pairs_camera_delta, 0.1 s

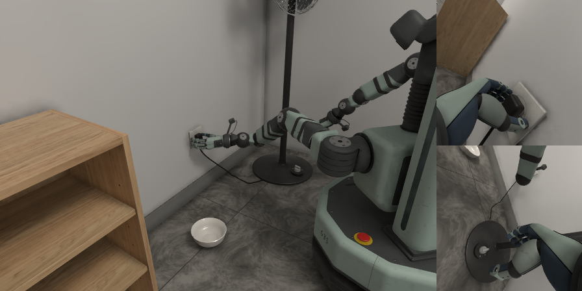R 462 -28 1397, 9 78 62, -97 -8 24, 62, tips 13 2 104, 18 76 105, 4 77 105, -11 77 103. L -90 -37 1361, -80 -22 55, 59 -39 70, 56, tips 13 -5 105, 18 -73 106, 3 -74 105, -10 -75 102. Camera 878, -4 -89 -45

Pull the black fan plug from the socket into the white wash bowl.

R: position x=+0 y=+0 z=+0 grip=+1 thumb thumb_x=+0 thumb_y=+0 thumb_z=+0 index index_x=+0 index_y=+0 index_z=+0 middle middle_x=+0 middle_y=+0 middle_z=+0 ring ring_x=+0 ring_y=+0 ring_z=+0 | L: position x=+0 y=+0 z=+0 rotation rx=+0.0 ry=+0.1 rz=+0.0 grip=-4 thumb thumb_x=+0 thumb_y=-3 thumb_z=+0 index index_x=+0 index_y=+3 index_z=+0 middle middle_x=+0 middle_y=+3 middle_z=+0 ring ring_x=+0 ring_y=+3 ring_z=+0
